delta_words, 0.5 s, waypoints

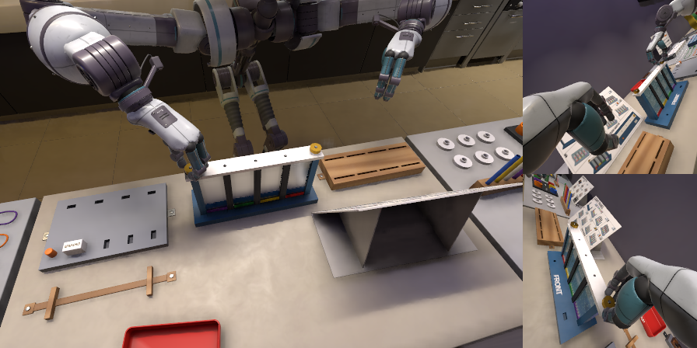R -158 472 407, 3 100 -1, 84 -3 -55, 24, tips 19 34 153, 30 80 155, 5 77 154. L 349 426 651, -17 89 -42, 34 45 83, 31, tips 21 -32 153, 30 -83 155, 6 -84 155. Camera 669, 2 78 63, 100 -2 0

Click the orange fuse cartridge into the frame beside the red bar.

R down 1 near 1 tipaway 0 open 20t502492500i499510500m501513500 L right 0t500500500i500500500m500500500
